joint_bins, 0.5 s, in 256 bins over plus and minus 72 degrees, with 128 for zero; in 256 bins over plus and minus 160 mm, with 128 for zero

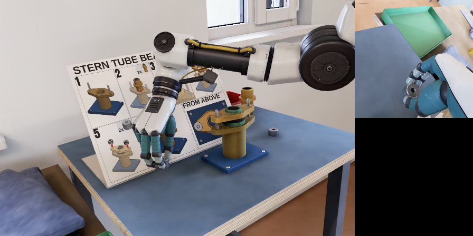R joints 30 14 70 47 -90 -71, 525 -243 62, -1 0 -100, 35 94 -1, 19, tips 15 29 124, 24 62 126, 6 64 125, -10 43 56, -22 42 51. Torso joints 457. Base. Camera 340 350 383, 22 -91 -34, -98 -20 -9

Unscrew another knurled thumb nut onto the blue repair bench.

130 127 114 127 136 120 12 128 128 128 128 128 128 128 128 128 128 128 128 128 128 128 128 128 128 128
